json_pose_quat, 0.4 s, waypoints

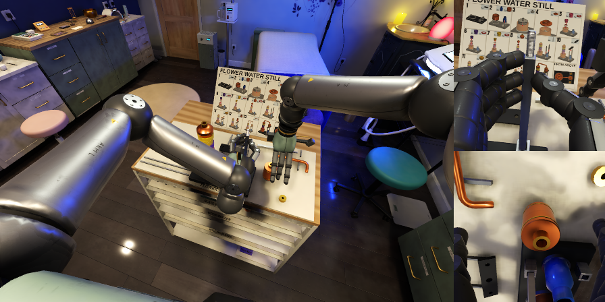R 633 -88 970, 0 0 -100, -100 -3 0, 126, tips 0 -76 145, 23 102 129, 0 74 147, -23 102 129. L 621 38 1055, 100 -7 0, -7 -100 0, 6, tips 0 11 145, 23 -13 147, 0 -13 146, -23 -13 146. Base. Head 11 47. Camera 135 15 1528, 67 13 -73, 19 -98 0
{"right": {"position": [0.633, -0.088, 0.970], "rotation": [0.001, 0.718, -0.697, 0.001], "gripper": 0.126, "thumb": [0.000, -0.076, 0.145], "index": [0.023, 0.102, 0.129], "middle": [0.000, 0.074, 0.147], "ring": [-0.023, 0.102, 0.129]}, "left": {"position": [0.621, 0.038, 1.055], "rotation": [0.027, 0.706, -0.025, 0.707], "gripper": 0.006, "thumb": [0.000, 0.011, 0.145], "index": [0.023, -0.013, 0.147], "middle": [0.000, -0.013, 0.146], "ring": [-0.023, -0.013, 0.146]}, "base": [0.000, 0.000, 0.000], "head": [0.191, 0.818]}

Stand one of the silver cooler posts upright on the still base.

{"right": {"thumb": [0.000, -0.075, 0.145], "index": [0.023, 0.102, 0.130], "ring": [-0.023, 0.102, 0.130]}, "left": {"position": [0.622, 0.037, 1.050], "rotation": [0.026, 0.706, -0.026, 0.707], "gripper": 0.000, "thumb": [0.000, -0.012, 0.134], "index": [0.023, 0.000, 0.142], "middle": [0.000, 0.000, 0.141], "ring": [-0.023, 0.002, 0.140]}}
